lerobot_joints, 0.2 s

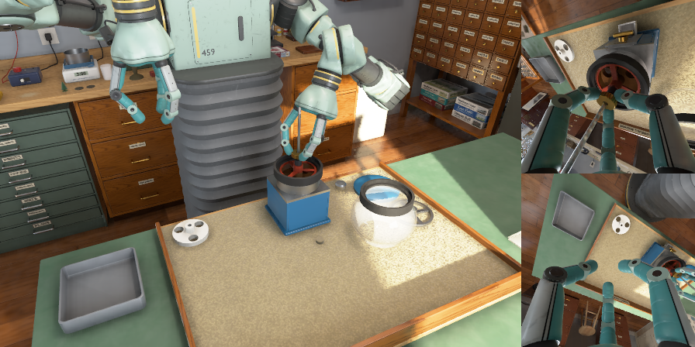R joints 110 40 -89 95 -119 128 98, 498 -223 1137, 0 0 -100, -5 100 0, 36, tips 0 -26 147, 22 13 147, -22 13 147. L joints 52 31 -43 123 -152 121 144, 454 69 970, 19 -44 -88, -35 81 -48, 25, tips 0 19 145, 19 -11 147, -19 -10 146. Torso joints 380. Base. Camera 1120 -246 1393, -80 26 -55, 33 94 -3
{"right_j1.pos": 110.4, "right_j2.pos": 40.5, "right_j3.pos": -89.4, "right_j4.pos": 95.0, "right_j5.pos": -118.9, "right_j6.pos": 128.0, "right_j7.pos": 97.6, "right_grip.pos": 25, "right_thumb_x.pos": 0.0, "right_thumb_y.pos": -26.2, "right_thumb_z.pos": 146.7, "right_index_x.pos": 22.3, "right_index_y.pos": 12.7, "right_index_z.pos": 146.6, "right_middle_x.pos": -22.3, "right_middle_y.pos": 12.8, "right_middle_z.pos": 146.6, "left_j1.pos": 52.5, "left_j2.pos": 30.6, "left_j3.pos": -43.5, "left_j4.pos": 123.1, "left_j5.pos": -152.3, "left_j6.pos": 120.9, "left_j7.pos": 143.8, "left_grip.pos": 18, "left_thumb_x.pos": 0.0, "left_thumb_y.pos": 19.1, "left_thumb_z.pos": 145.1, "left_index_x.pos": 19.0, "left_index_y.pos": -10.9, "left_index_z.pos": 146.7, "left_middle_x.pos": -18.5, "left_middle_y.pos": -10.1, "left_middle_z.pos": 145.8, "t1.pos": 380.0, "forward.pos": 0.0, "left.pos": 0.0, "turn_left.pos": 0.0}

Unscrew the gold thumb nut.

{"right_j1.pos": 110.4, "right_j2.pos": 40.5, "right_j3.pos": -89.4, "right_j4.pos": 94.9, "right_j5.pos": -118.9, "right_j6.pos": 128.0, "right_j7.pos": 97.5, "right_grip.pos": 25, "right_thumb_x.pos": 0.0, "right_thumb_y.pos": -26.2, "right_thumb_z.pos": 146.7, "right_index_x.pos": 22.7, "right_index_y.pos": 12.8, "right_index_z.pos": 146.7, "right_middle_x.pos": -22.6, "right_middle_y.pos": 12.9, "right_middle_z.pos": 146.7, "left_j1.pos": 55.6, "left_j2.pos": 31.3, "left_j3.pos": -45.3, "left_j4.pos": 115.4, "left_j5.pos": -141.1, "left_j6.pos": 118.3, "left_j7.pos": 125.2, "left_grip.pos": 21, "left_thumb_x.pos": 0.0, "left_thumb_y.pos": 22.1, "left_thumb_z.pos": 145.1, "left_index_x.pos": 21.0, "left_index_y.pos": -12.8, "left_index_z.pos": 146.7, "left_middle_x.pos": -20.5, "left_middle_y.pos": -12.1, "left_middle_z.pos": 145.8, "t1.pos": 380.1, "forward.pos": 0.2, "left.pos": -0.1, "turn_left.pos": 0.0}
